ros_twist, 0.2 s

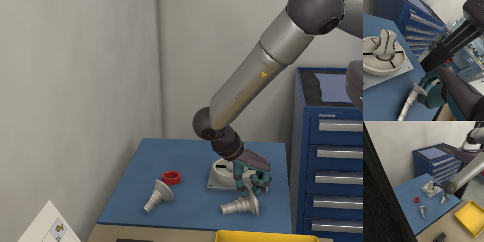R 401 46 51, 0 -1 -100, -94 -34 1, 16, tips 15 32 125, 24 63 125, 6 63 125, -10 41 66, -21 39 60. Base. Camera 576 1156 690, -1 -93 -37, -100 2 -3

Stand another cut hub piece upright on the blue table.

twist: {linear: {x: 0.000, y: 0.000, z: 0.000}, angular: {x: 0.00, y: 0.00, z: 0.00}}
gripper: {position: 0.007}
thumb: {thumb_x: 0.001, thumb_y: 0.017, thumb_z: 0.000}
index: {index_x: 0.000, index_y: -0.018, index_z: 0.000}
middle: {middle_x: 0.000, middle_y: -0.019, middle_z: 0.000}
ring: {ring_x: 0.000, ring_y: 0.000, ring_z: 0.000}
little: {little_x: 0.000, little_y: 0.000, little_z: 0.000}
cmd_vel: {linear: {x: 0.000, y: 0.000}, angular: {z: 0.00}}
